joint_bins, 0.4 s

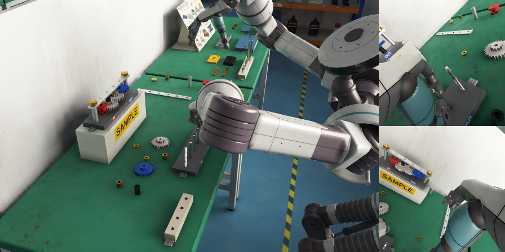R joints 134 37 -52 109 73 -115 61, 684 -118 371, 0 0 -100, 100 0 0, 119, tips 21 -13 152, 30 130 154, 6 130 155. L joints -22 139 58 128 59 -48 76, 666 23 60, 8 -5 -100, -89 45 -9, 2, tips 24 -40 133, 27 -68 136, 9 -56 79. Torso joints 280. Base. Camera 265 1194 877, 30 -78 -55, -93 -36 0

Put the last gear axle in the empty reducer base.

128 127 128 128 128 128 128 255 128 128 128 128 128 128 128 128 128 150 117 129 124 164 125 101 39 128 137 128 126 115 127 128 128 134 128 128 128 128
